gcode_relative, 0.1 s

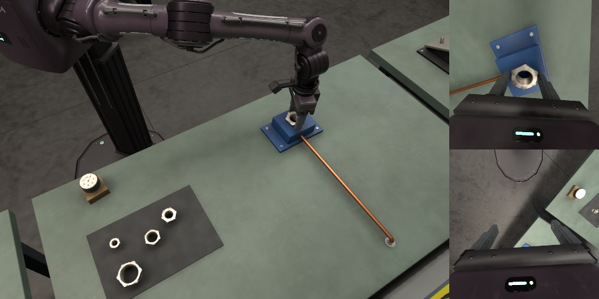R 375 24 1197, 0 0 -100, 0 100 0, 110. L -45 780 917, 0 0 -100, -90 -44 0, 60. Base. Camera 598 789 1642, -52 -20 -83, -35 94 0

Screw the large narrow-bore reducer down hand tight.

T2 G91 G1 X0.0 Y0.0 Z0.0 A0.0 B0.0 C0.0 S67.7
